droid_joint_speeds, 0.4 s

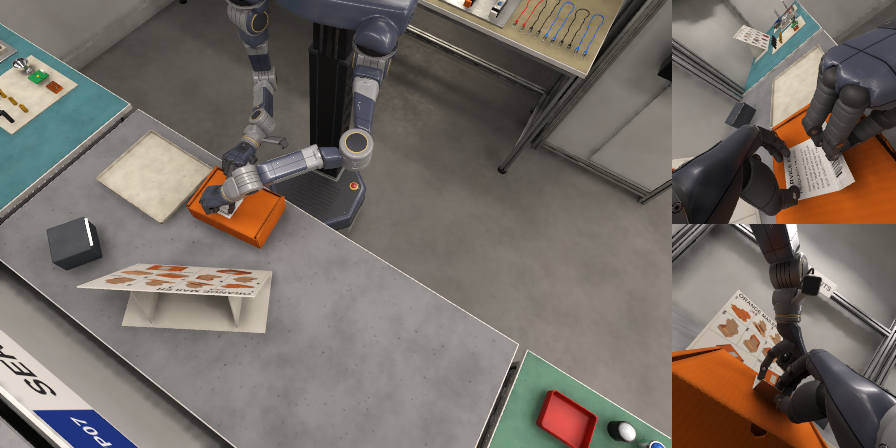R joints 20 -4 -52 106 -62 -34 57, 520 -41 108, 74 4 -67, 67 3 74, 0, tips 15 41 124, 23 52 125, 6 51 123, -10 43 56, -22 42 51. L joints 12 82 -90 54 105 -52 -45, 605 -40 98, 11 0 -99, -21 98 -2, 42, tips 15 -18 124, 24 -75 125, 6 -75 126, -10 -40 66, -21 -39 59. Torso joints 601. Base. Camera 981 475 1183, -41 -14 -90, -43 90 5

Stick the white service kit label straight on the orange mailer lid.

[0.00, -0.01, 0.00, 0.01, -0.01, 0.01, 0.00, 1.00, 0.000, 0.000, 0.000, 0.000, 0.000, 0.000, 0.000, 0.000, 0.000, 0.000, 0.000, 0.000, 0.000, 0.000, 0.000, 0.13, 0.02, -0.10, 0.32, -0.08, 0.09, 0.20, 0.56, 0.000, 0.000, 0.000, 0.000, 0.000, 0.000, 0.000, 0.000, 0.000, 0.000, 0.000, 0.000, 0.000, 0.000, 0.000, 0.001, 0.000, 0.000, 0.000]
